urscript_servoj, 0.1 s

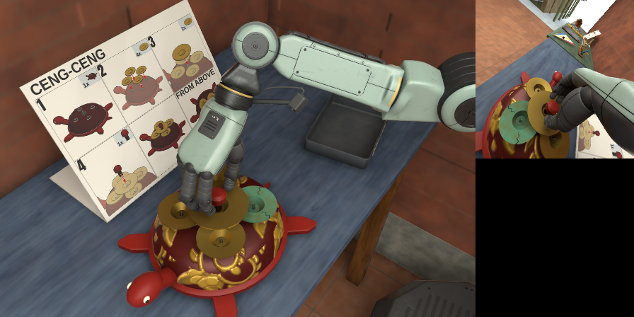R joints -23 29 76 31 -85 -56, 601 348 128, 0 0 -100, 13 99 0, 42, tips 19 25 149, 31 87 150, 8 86 149, -14 49 80. Torso joints 747. Camera 298 768 741, 37 -60 -71, -85 -53 0
servoj([-0.4042, 0.5121, 1.3236, 0.5448, -1.4875, -0.9850])
rq_move(162)
set_thumb([0.019, 0.025, 0.149])
set_index([0.031, 0.087, 0.150])
set_middle([0.008, 0.086, 0.149])
set_ring([-0.014, 0.049, 0.080])
set_torso([0.747])

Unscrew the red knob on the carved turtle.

servoj([-0.4407, 0.4272, 1.4605, 0.4007, -1.3817, -0.6623])
set_thumb([0.020, 0.025, 0.149])
set_ring([-0.014, 0.049, 0.079])
